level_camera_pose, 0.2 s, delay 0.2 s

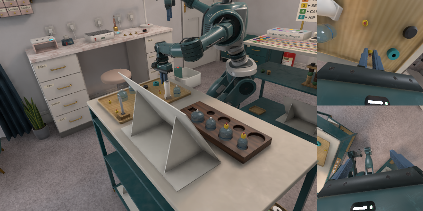R 61 221 1644, 0 100 0, 16 0 99, 110. L -12 514 1162, 0 100 0, -68 0 73, 14. Base. Camera 558, -4 50 87, 100 9 0
R515555661500600500516500599110 L497628540500600500432500573014 B500500500

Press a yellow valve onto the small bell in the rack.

L500608532500600500432500573006
